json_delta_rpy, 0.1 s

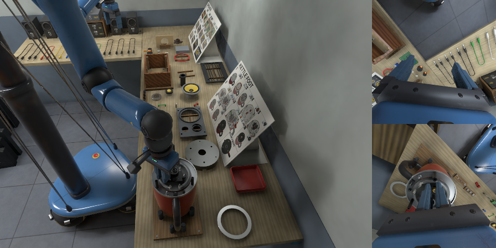R 69 -696 217, 0 0 -100, -21 98 0, 13. L 520 309 271, 0 0 -100, -16 99 0, 94. Base. Camera -157 -1033 841, 49 51 -70, 72 -69 0

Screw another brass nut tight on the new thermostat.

{"right": {"grip": 0.00}}
